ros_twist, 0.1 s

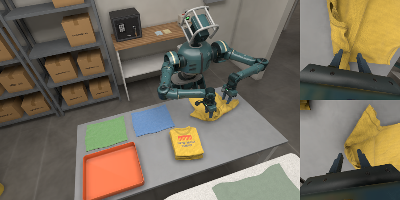R 464 -86 868, -1 11 -99, -100 2 1, 44. L 382 106 866, 0 -11 -99, -100 -5 1, 43. Base. Camera 1179 -643 1818, -72 14 -68, 27 96 -9

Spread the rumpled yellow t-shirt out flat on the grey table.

right_twist: {linear: {x: 0.005, y: 0.009, z: -0.031}, angular: {x: 0.00, y: 0.00, z: 0.00}}
right_gripper: {position: 0.044}
left_twist: {linear: {x: 0.009, y: -0.005, z: -0.026}, angular: {x: 0.00, y: 0.00, z: 0.00}}
left_gripper: {position: 0.043}
cmd_vel: {linear: {x: 0.000, y: 0.000}, angular: {z: 0.00}}
